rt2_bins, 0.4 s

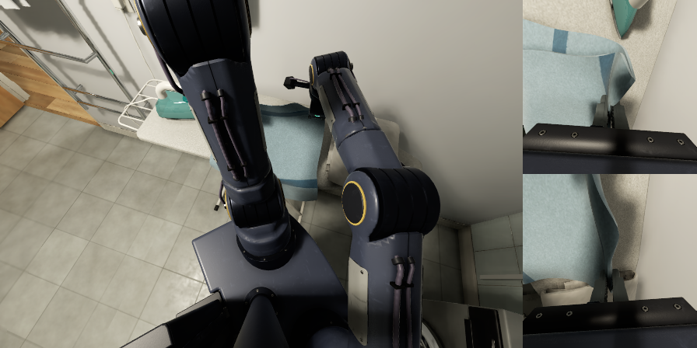R 377 406 1064, 28 26 -93, 58 73 37, 7. L 193 552 1037, 27 26 -93, 58 73 37, 6. Camera 0 59 1584, 20 39 -90, 89 -46 0

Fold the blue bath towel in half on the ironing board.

0 128 128 128 129 128 128 241 129 128 128 128 128 128 249
